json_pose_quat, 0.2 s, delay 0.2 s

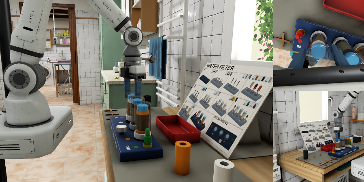R 441 34 144, -1 0 -100, 52 -86 -1, 60. Base. Camera 421 -761 309, 4 98 -18, 100 -4 0
{"arm": {"position": [0.441, 0.034, 0.144], "rotation": [0.003, -0.963, -0.268, 0.002], "gripper": 0.060}, "base": [0.000, 0.000, 0.000]}

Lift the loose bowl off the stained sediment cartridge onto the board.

{"arm": {"position": [0.441, 0.034, 0.145], "rotation": [0.003, -0.966, -0.258, 0.002], "gripper": 0.042}, "base": [0.000, 0.000, 0.001]}
